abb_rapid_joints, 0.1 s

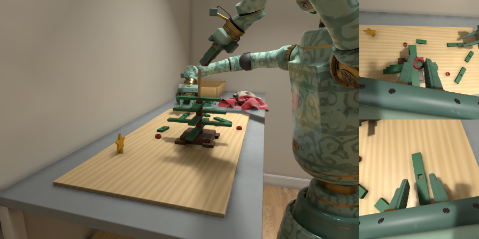R joints 94 62 -94 67 -69 83 -111, 578 -369 60, 12 67 -73, 98 -19 -1, 40. L joints 152 20 -108 121 -112 65 63, 480 -15 300, 62 -30 -73, -44 -90 0, 21. Torso joints 229. Base. Camera 467 888 341, 11 -96 -26, -99 -11 0
T_ROB_R: MoveAbsJ [93.8,62.1,-93.9,67.2,-69.3,83.3,-110.5], vmax, fine, tool0;
T_ROB_R: g_MoveTo 40.1;
T_ROB_L: MoveAbsJ [151.6,20.2,-108.4,120.7,-112.3,65.0,63.4], vmax, fine, tool0;
T_ROB_L: g_MoveTo 21.4;
Set_torso [228.6];
Set_base [0.0,0.0,0.0];

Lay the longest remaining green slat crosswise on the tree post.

T_ROB_R: MoveAbsJ [91.9,61.1,-93.4,68.2,-68.6,80.1,-108.8], vmax, fine, tool0;
T_ROB_L: MoveAbsJ [150.3,19.2,-109.0,118.4,-112.9,64.3,62.7], vmax, fine, tool0;
T_ROB_L: g_MoveTo 0.0;
Set_base [0.0,-0.1,0.0];
